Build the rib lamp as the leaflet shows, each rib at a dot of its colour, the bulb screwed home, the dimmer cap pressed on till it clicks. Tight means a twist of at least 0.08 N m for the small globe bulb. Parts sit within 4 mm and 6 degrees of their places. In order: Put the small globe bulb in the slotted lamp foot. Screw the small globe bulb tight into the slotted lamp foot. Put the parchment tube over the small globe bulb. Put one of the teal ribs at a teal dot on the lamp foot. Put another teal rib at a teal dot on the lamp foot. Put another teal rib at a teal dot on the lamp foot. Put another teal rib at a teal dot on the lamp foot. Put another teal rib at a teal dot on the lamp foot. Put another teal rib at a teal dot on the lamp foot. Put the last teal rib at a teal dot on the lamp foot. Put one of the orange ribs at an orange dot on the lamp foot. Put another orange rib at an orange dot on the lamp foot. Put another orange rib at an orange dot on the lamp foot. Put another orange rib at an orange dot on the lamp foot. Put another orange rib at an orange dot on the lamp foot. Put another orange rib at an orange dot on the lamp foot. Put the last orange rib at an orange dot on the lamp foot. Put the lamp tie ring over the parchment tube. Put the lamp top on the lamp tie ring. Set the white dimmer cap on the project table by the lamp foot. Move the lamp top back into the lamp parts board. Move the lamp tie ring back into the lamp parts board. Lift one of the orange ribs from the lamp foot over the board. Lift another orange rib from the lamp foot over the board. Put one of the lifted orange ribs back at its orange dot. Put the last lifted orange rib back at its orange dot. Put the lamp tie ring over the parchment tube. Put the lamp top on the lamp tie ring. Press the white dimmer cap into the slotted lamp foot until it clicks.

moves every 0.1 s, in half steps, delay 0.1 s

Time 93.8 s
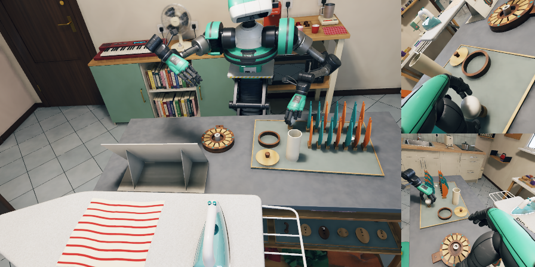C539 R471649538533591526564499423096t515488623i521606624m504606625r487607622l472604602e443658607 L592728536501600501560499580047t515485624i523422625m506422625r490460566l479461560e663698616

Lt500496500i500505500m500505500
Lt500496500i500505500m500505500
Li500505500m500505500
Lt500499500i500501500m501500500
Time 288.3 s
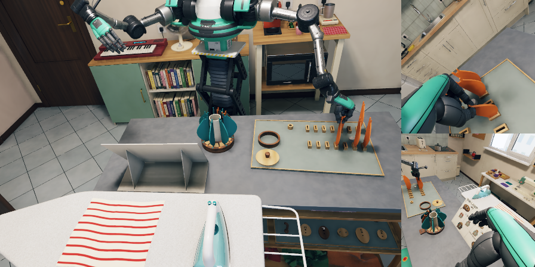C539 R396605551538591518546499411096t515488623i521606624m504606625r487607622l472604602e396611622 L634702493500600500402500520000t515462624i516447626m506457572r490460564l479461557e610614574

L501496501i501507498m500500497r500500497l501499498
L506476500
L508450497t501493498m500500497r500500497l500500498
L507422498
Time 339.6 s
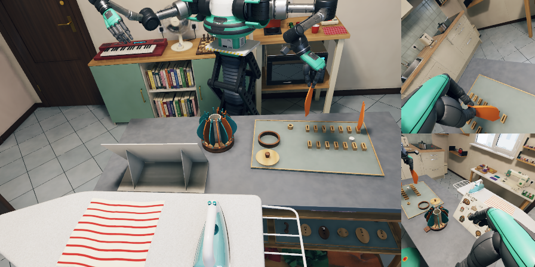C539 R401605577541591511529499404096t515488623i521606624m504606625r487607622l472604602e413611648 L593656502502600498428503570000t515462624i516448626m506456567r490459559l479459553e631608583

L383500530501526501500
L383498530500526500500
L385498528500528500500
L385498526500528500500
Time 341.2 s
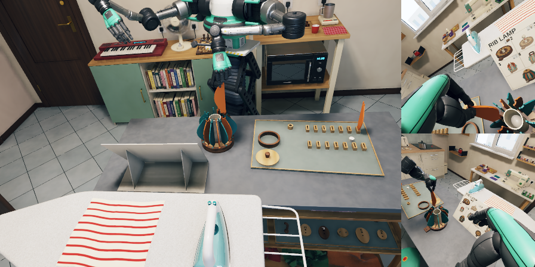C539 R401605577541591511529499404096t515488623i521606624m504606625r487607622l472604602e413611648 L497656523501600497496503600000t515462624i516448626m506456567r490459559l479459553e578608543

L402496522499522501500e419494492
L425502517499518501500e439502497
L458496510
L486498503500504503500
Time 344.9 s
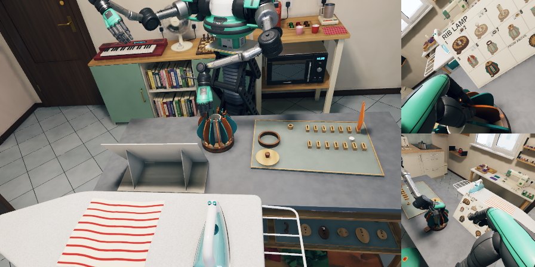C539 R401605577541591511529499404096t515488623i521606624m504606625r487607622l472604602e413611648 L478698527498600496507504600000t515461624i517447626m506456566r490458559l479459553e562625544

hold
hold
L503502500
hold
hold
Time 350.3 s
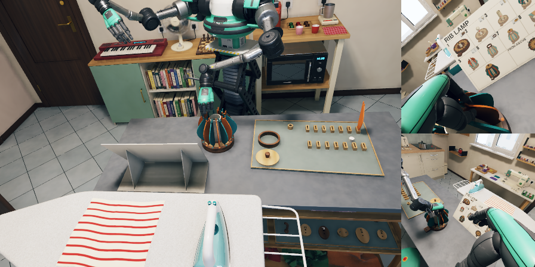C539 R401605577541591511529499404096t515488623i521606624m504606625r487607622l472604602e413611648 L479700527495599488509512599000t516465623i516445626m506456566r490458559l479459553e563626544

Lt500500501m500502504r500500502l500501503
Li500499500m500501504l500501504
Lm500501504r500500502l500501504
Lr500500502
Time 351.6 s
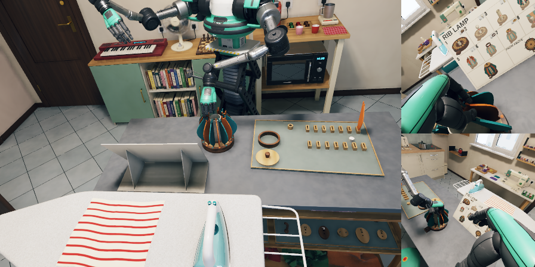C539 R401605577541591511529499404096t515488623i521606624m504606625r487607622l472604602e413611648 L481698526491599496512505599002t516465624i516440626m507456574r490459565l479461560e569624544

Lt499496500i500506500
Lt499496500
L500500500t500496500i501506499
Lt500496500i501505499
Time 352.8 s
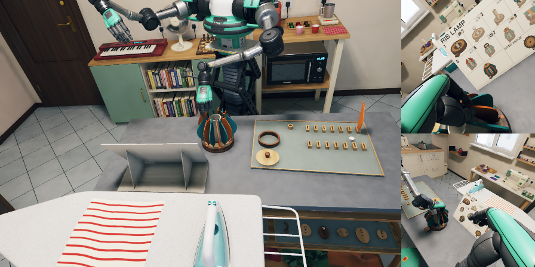C539 R401605577541591511529499404096t515488623i521606624m504606625r487607622l472604602e413611648 L478696527498600496513505599000t515462625i516448626m507456569r490460561l479461555e563624544

hold
hold
L503500500497496503500
L503502500496492504500
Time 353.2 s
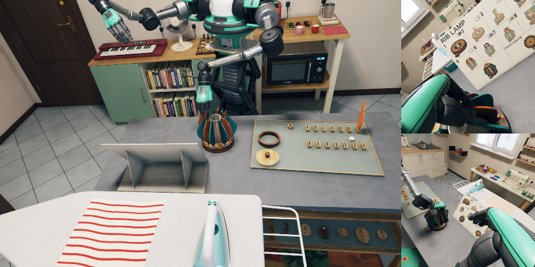C539 R401605577541591511529499404096t515488623i521606624m504606625r487607622l472604602e413611648 L478696527498600496512505599000t515463625i517449625m507456567r490459560l479459554e564624544

L503502500496492504500
L501502501497494503500
hold
hold
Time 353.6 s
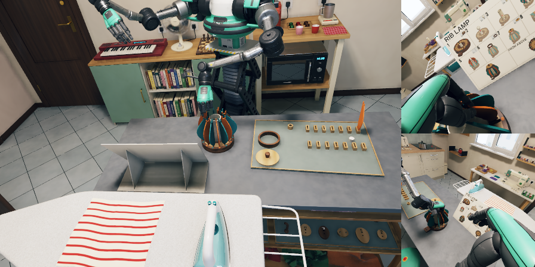C539 R401605577541591511529499404096t515488623i521606624m504606625r487607622l472604602e413611648 L478697527495600493507507599000t515463625i517449625m507456567r490459560l479459554e563625544

hold
L500498500503498500500
L499498499506494500500
L500498497507492501500
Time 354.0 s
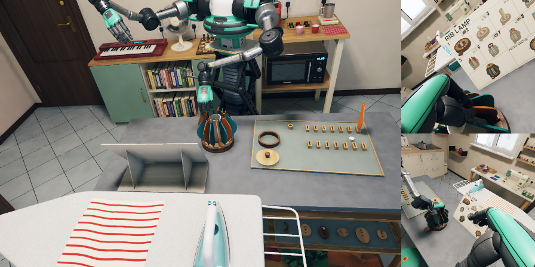C539 R401605577541591511529499404096t515488623i521606624m504606625r487607622l472604602e413611648 L478697527496600494506506600000t515463625i517449625m507456567r490459560l479459554e563625544

L499500499506494500500
L500500500504496498500t501491497i500503499r499499499e496494499
Le494490497
hold
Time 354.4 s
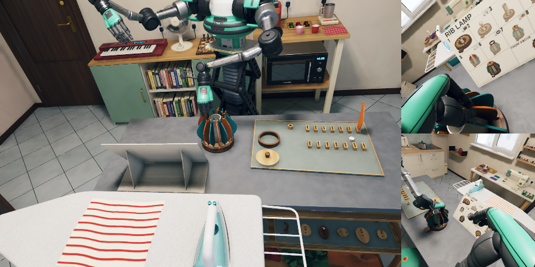C539 R401605577541591511529499404096t515488623i521606624m504606625r487607622l472604602e413611648 L478697526496600497502503600000t515463625i517449626m507456567r490458559l479459554e562624544

hold
hold
L500502500500502503500
L500506500
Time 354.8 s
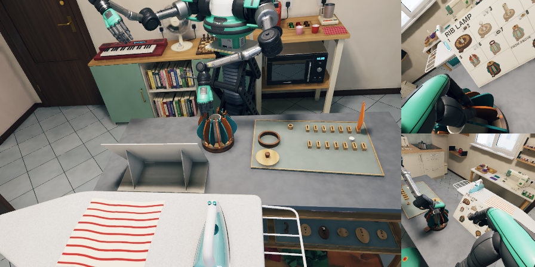C539 R401605577541591511529499404096t515488623i521606624m504606625r487607622l472604602e413611648 L478697527495600498503503600000t515463625i517448626m507456567r490458559l479459554e562624544

L500508500
L500510500
L500510500
L500508500
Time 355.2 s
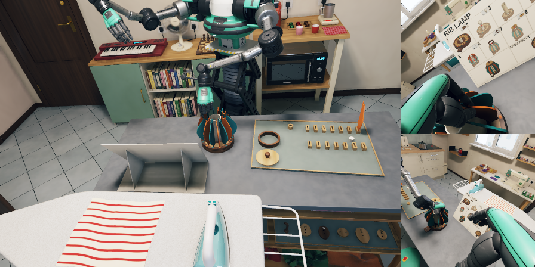C539 R401605577541591511529499404096t515488623i521606624m504606625r487607622l472604602e413611648 L478699526495600498503502600000t515463625i517448626m507456567r490458559l479459554e562625544

hold
L501500501
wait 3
L501500501t501493498i500503499
Lt500498500i500501500
Lt500501500i500499500
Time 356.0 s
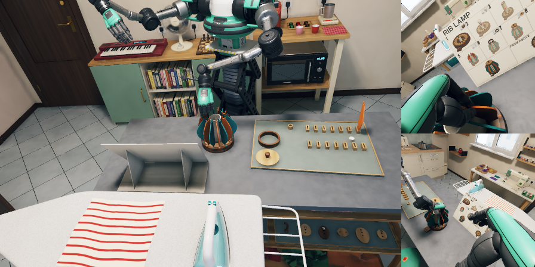C539 R401605577541591511529499404096t515488623i521606624m504606625r487607622l472604602e413611648 L478700527495600498503502600000t515463625i517448626m507456567r490458559l479459554e562625544

Lt500501500
Lt500501499i499498500
Lt500501500i499496501
Lt500504499i498489501m500500501r500500501l500500501
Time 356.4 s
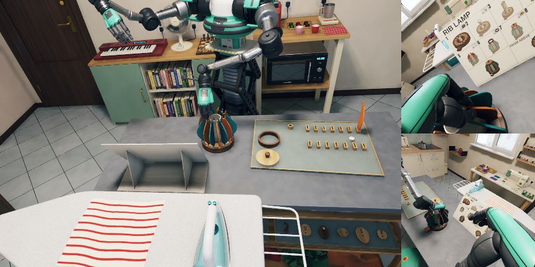C539 R401605577541591511529499404096t515488623i521606624m504606625r487607622l472604602e413611648 L478700527495600498503502600000t515466625i517449625m507456567r490458559l479459554e562625544

Li498485500m500500504r500500502
Lt501502499i499492499m500500506l500500502
Lt501498500i500498498m500500505r500500502
Lt500497500m500501503r500500502l500500502
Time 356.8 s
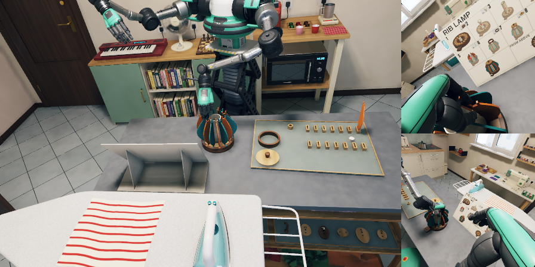C539 R401605577541591511529499404096t515488623i521606624m504606625r487607622l472604602e413611648 L478700527495600498503502600006t515469624i515439625m507456571r490458561l478459555e562625544

Li500501500m500500502r500500502
Lr500500502l500500502
Lt500499500r500500502
Lr500500502
L499496501
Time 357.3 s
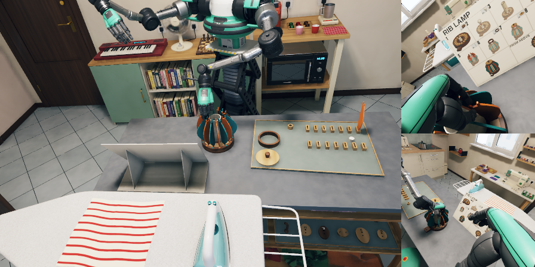C539 R401605577541591511529499404096t515488623i521606624m504606625r487607622l472604602e413611648 L478700527495600498503502600003t515466624i516440625m507456574r490459564l478459558e562625544

L493476502r500501501l501501501
L484456502500502500500t500498500i500502500r500501502l501502502
L463456498501508496500t500496500i500504500
L446474496504516490500t500496500
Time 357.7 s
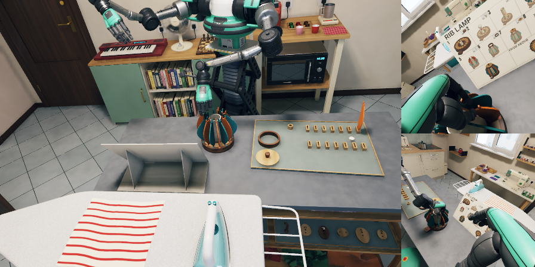C539 R401605577541591511529499404096t515488623i521606624m504606625r487607622l472604602e413611648 L475693527496600498505502600000t515464624i516442625m507456574r490460566l479461560e560623544

L457508495503514491500t500496500i500505500
L483538498501508496500t500496500i501505500
L507538498t500496500i501505500
L520522499t500498500
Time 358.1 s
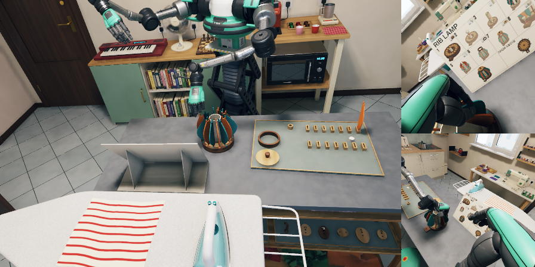C539 R401605577541591511529499404096t515488623i521606624m504606625r487607622l472604602e413611648 L470698526500600500512500599000t515460624i517447626m507456574r490460566l479461560e555625545

L525506497t501495498i501506498m500500499r500500498l500500499
L524502498t501493498i501508498m500500497r500500497l501500497e521490495
L521500498r500500497
L518498498t500493498m500500497r500500497l501500497
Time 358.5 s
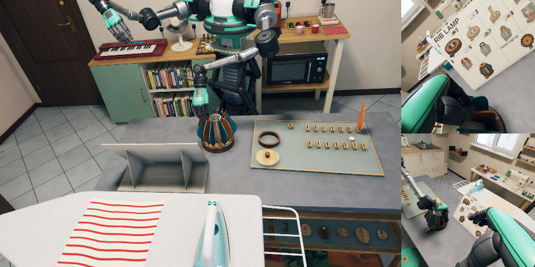C539 R401605577541591511529499404096t515488623i521606624m504606625r487607622l472604602e413611648 L474699526500600500512500599000t515459624i517448626m507456572r490460564l479461557e559624544

L513500498m500500497r500500497l500500497
L507500498m500500497r500500497
Lm500500497l500499498
Lm500500497r500499498
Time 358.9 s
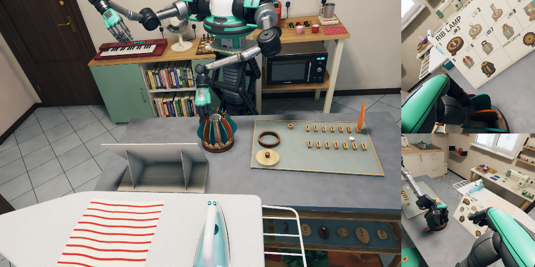C539 R401605577541591511529499404096t515488623i521606624m504606625r487607622l472604602e413611648 L476699525500600500512500599000t515459624i517448626m507456569r490460561l479461555e561624544

Ll500499499
L497498500r500499499l500499499
L494498500r500499499
L492498500
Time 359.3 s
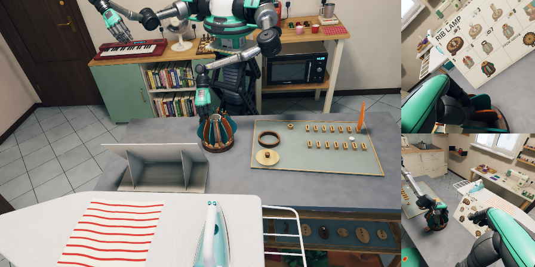C539 R401605577541591511529499404096t515488623i521606624m504606625r487607622l472604602e413611648 L476699525500600500512500599000t515459624i517448626m507456566r490459559l478460553e561624544

L492496500
L493486502
L496472502
L521460501500494500500
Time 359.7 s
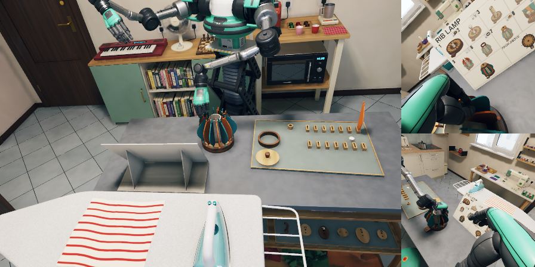C539 R401605577541591511529499404096t515488623i521606624m504606625r487607622l472604602e413611648 L474696525500600500512500599000t515459624i517448626m507456566r490458559l478459553e560623544

L551458499501488499500
L583472496501480499500
L607488494500476500500e582486501
L619500494500474500500e591486506
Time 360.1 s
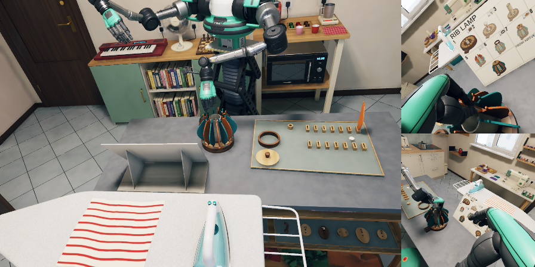C539 R401605577541591511529499404096t515488623i521606624m504606625r487607622l472604602e413611648 L489690525500600500500500600000t515459624i517448626m507456566r490458559l478459553e572620543

L619500494501474499500
L619502494501474499500
L619502494501474499500
L620502496501474499500
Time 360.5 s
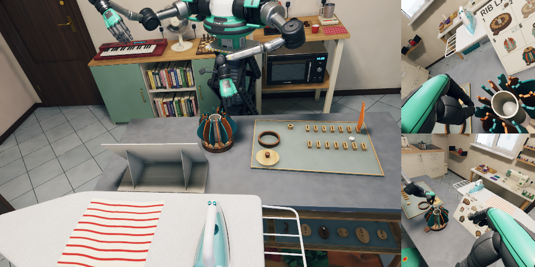C539 R401605577541591511529499404096t515488623i521606624m504606625r487607622l472604602e413611647 L514690524500600500482500598000t515459624i517448626m507456566r490458559l478459553e591618547

L619500494501474499500
L617500496500474500500t501496499i501504499m500500502r500500502l500500502
L616500494500474500500t501501499i500499499m500500506r500501505
L617502496501474499500t500504500i499496500m500501507r500501504l501502506
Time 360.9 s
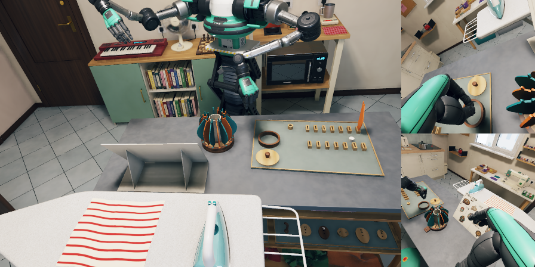C539 R401605577541591511529499404096t515488623i521606624m504606625r487607622l472604602e413611647 L538690523499600500464500593000t515460624i517448626m507456568r490459561l478459555e610615557

L616500494501474499500i499495500m499500506
L616500494501474499500i499493500r500500502l501501503
L616500494500474500500i499495500r500500502l500500501
L617502493500474500500
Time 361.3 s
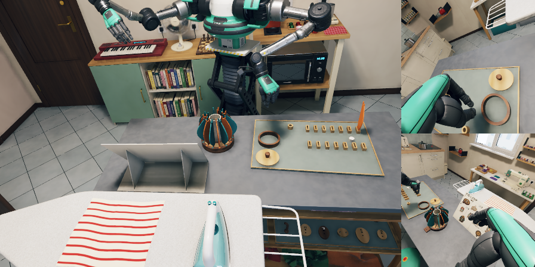C539 R401605577541591511529499404096t515488623i521606624m504606625r487607622l472604602e413611648 L562690522500600500447500585000t515463624i516445626m506456574r490459564l479461559e624610570

L617502493500474500500r500500502e547480570
L616500494501474499500i500499500e541486570
L616500494501476499500t500503500i500497500
L617500493500476500500
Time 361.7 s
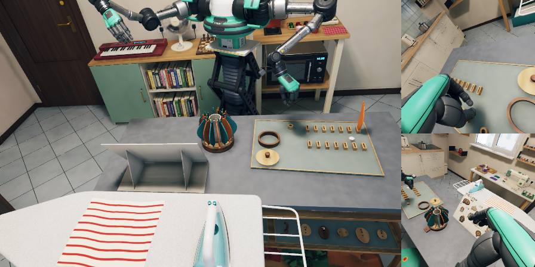C539 R401605577541591511529499404096t515488623i521606624m504606625r487607622l472604602e413611648 L586690521500600500433500574000t515463624i516443625m506456574r490459566l479461559e632606585

L619502494500474500500t500502500
L616500494499474499500
L616502494499474499500
L617502493500474500500e511494541
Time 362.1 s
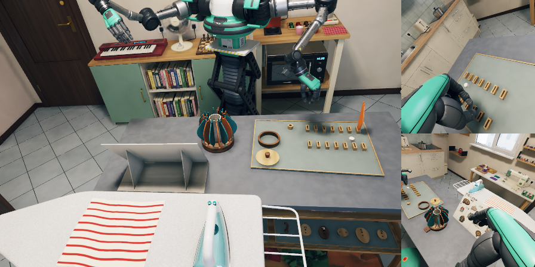C539 R401605577541591511529499404096t515488623i521606624m504606625r487607622l472604602e413611648 L611691520500600500421500561001t515465624i516441625m506456574r490459566l479461559e636602596

L619500494500474500500
L617500493501474499500
L617500493501474499500
L617500493499474499500
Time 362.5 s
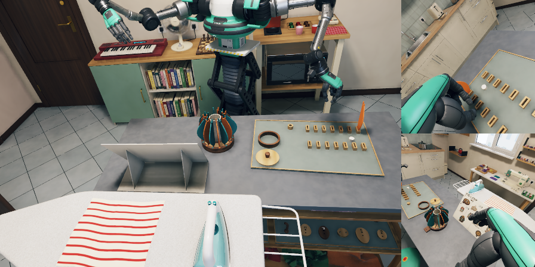C539 R401605577541591511529499404096t515488623i521606624m504606625r487607622l472604602e413611648 L635691519499600501411499545001t515465624i516441625m506456574r490459566l479461559e637601601

L619500494499474499500t500502500i499497500e502504504
L617500493500476497500e501510501
L614500493501476499500t500502500
L599500495500478500500
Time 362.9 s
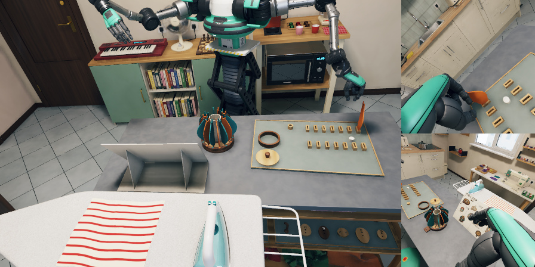C539 R401605577541591511529499404096t515488623i521606624m504606625r487607622l472604602e413611648 L659691518500600501404499528004t515467624i515439625m506456574r490459566l479461559e637602601

L578500497499482499500
L544498497
L516498498
hold
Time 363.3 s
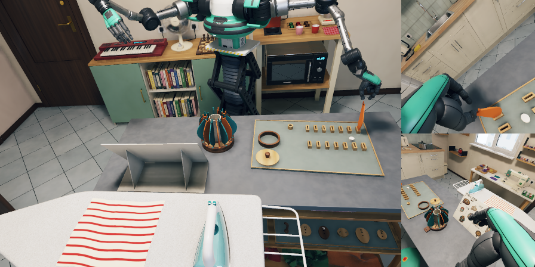C539 R401605577541591511529499404096t515488623i521606624m504606625r487607622l472604602e413611648 L670691518500600500402500521005t515467624i515439625m506456574r490459566l479461559e637603599

hold
L501522499500498500500
L504544498
L503556497
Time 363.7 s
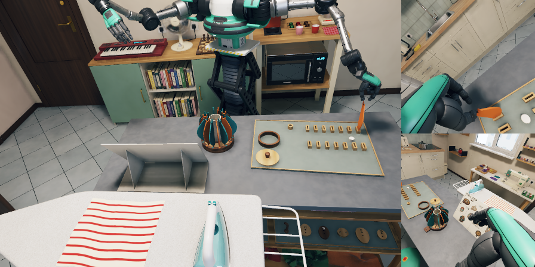C539 R401605578541591511529499404096t515488623i521606624m504606625r487607622l472604602e413611648 L670695517500600500402500520005t515467624i515439625m506456574r490459566l479461559e636604596

L501550499
L500530500
L499510501
hold
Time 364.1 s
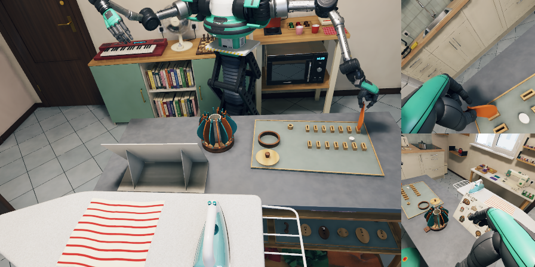C539 R401605577541591511529499404096t515488623i521606624m504606625r487607622l472604602e413611648 L671702517500600500402500520005t515467624i515439625m506456574r490459566l479461559e635606592

Lt500497500i500502500
Lt501494500i501505500
hold
Lt500495500i500505500
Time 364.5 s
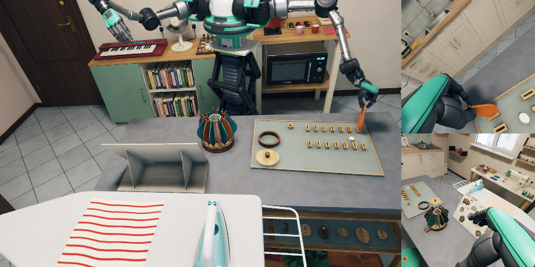C539 R401605577541591511529499404096t515488623i521606624m504606625r487607622l472604602e413611648 L670702517500600500402500520000t515463624i516443626m506456574r490459566l479461559e635606592

Lt500495500i500505500
Lt500495500i501505500
Lt500497499i500503499
Lt500495497i501506497m501500497r500500497l500499498
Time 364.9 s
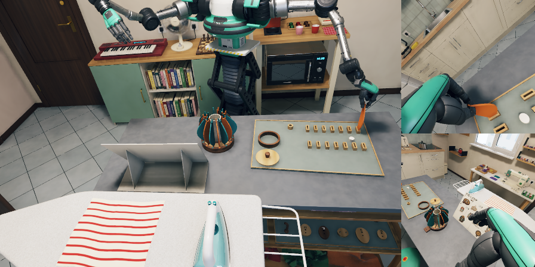C539 R401605577541591511529499404096t515488623i521606624m504606625r487607622l472604602e413611648 L670702517500600500402500520000t515461625i516445626m506456574r490459566l479461559e635606592

Ll501500497
Lt501491498i502508498m500500497
Li501508498m500500497r500500497l500500498
hold
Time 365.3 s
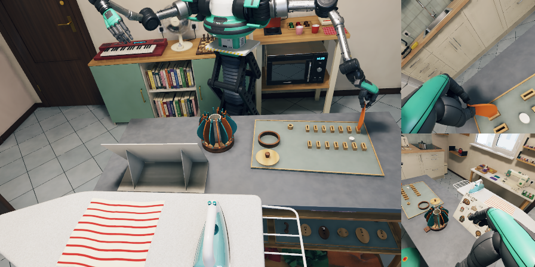C539 R401605577541591511529499404096t515488623i521606624m504606625r487607622l472604602e413611648 L670702517500600500402500520000t515460625i517445626m506456571r490459563l479461556e635606592

Lm500500497r500500497l500499498
L501496501
L506478500m500500497r499499498l500499498
L510452498
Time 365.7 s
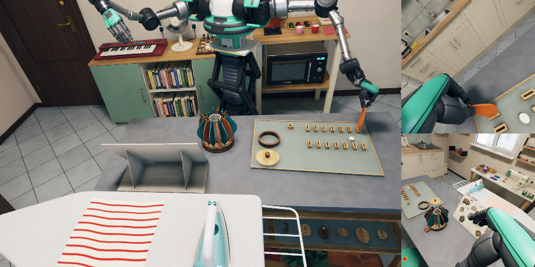C539 R401605577541591511529499404096t515488623i521606624m504606625r487607622l472604602e413611648 L671701517500600500402500520000t515460625i516445626m506456567r490459560l479460554e635605593

L507424498
L501402499e510480542
L500390500e510484542
L500384500
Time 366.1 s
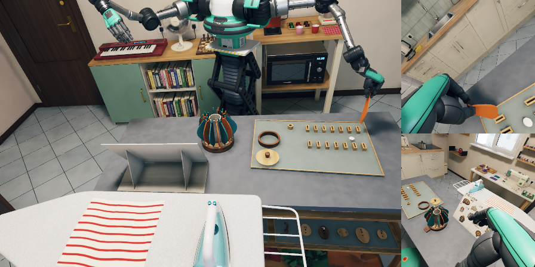C539 R401605577541591511529499404096t515488623i521606624m504606625r487607622l472604602e413611648 L672682517500600500402500520000t515460625i516445626m506456566r490459559l478459554e637602601

L496382499
L484390499501504499500
L450414497501518499500
L416442495500530500500
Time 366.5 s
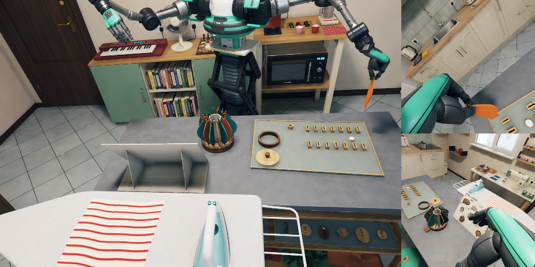C539 R401605577541591511529499404096t515488623i521606624m504606625r487607622l472604602e413611648 L668660517501600500403501525000t515460625i516445626m506456566r490459559l478459554e638597608

L392470494500538500500
L384488494500542500500e501496523
L380498496500544500500e502504518
L380500499499544501500
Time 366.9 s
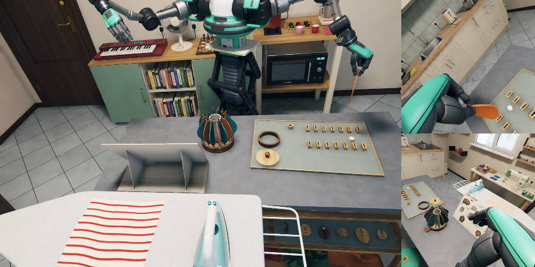C539 R401605577541591511529499404096t515488623i521606624m504606625r487607622l472604602e413611648 L645656516502600500414502551000t515460625i516445626m506456566r490459559l478459554e638595612

L380500502500542503500
L381500503500544503500
L381498506500544500500
L383498510500544500500
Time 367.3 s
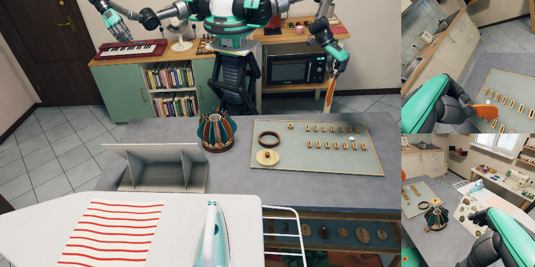C539 R401605577541591511529499404096t515488623i521606624m504606625r487607622l472604602e413611648 L624656516501600499431502572000t515460625i516445626m506456566r490459559l478459554e638595613

L380498513500544503500e500506489
L382500514500544503500e501510484
L383498516499542501500e499510477
L384498514499542501500
